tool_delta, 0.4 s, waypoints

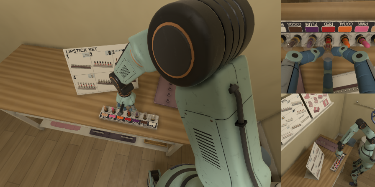R -68 626 330, 1 100 1, -74 0 67, 16, tips 0 -16 146, 14 7 146, -14 7 146. Base. Head -3 56. Camera 746, 0 83 56, 100 0 0

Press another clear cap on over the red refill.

R500500510500500500485t500509495i490493494m512492493 B500500500
